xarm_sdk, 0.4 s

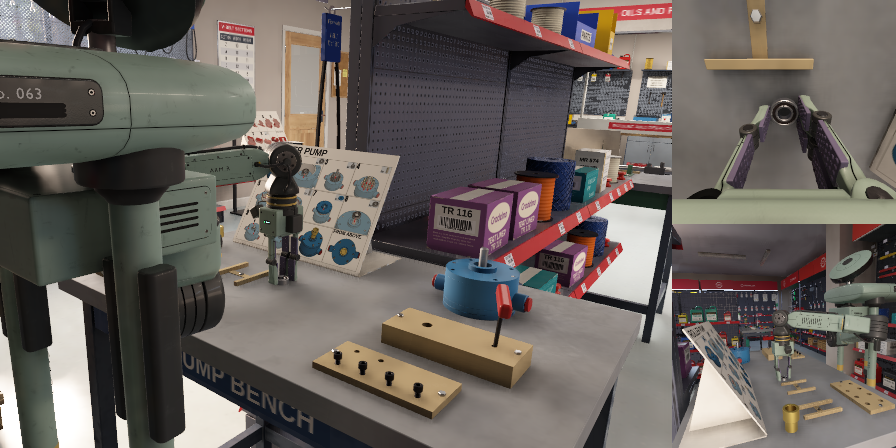R 628 177 22, 0 0 -100, 100 -1 0, 33. Base. Camera -161 -561 399, 78 58 -24, 61 -79 3
arm.set_servo_cartesian([628.1, 176.7, 22.0, -180.0, 0.0, 89.6])
arm.set_gripper_position(234)
base.move(0.0, 0.0, 0.0)

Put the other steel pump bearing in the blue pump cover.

arm.set_servo_cartesian([628.5, 176.5, 32.9, -180.0, 0.1, 89.6])
arm.set_gripper_position(1)
